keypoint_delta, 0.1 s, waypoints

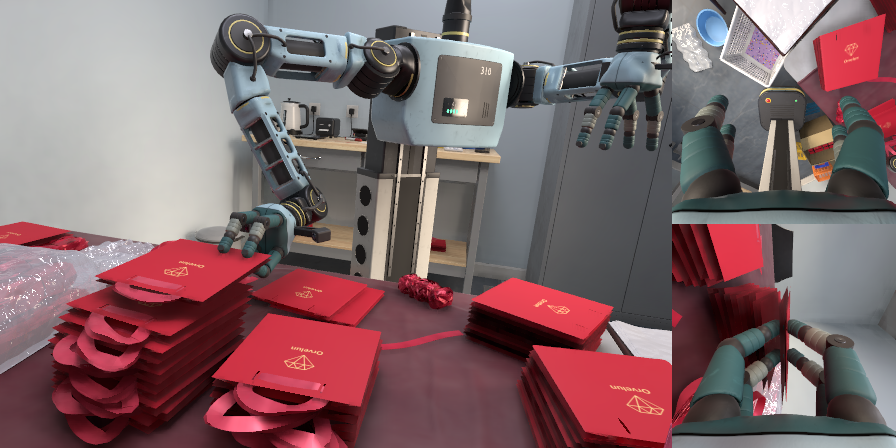R -122 199 580, -33 12 -93, -4 -99 -11, 1, tips 19 -8 130, 19 9 131, -19 9 130, -19 -8 130. L 458 19 731, 0 100 0, -87 0 -48, 112, tips 19 66 131, 19 -66 131, -19 -66 131, -19 66 131. Camera 1057, 2 25 97, 100 -6 0

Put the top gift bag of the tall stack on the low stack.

R500496500499494500500503501t500512494i500480489m500481490r500517491 L500500501500500499500501499
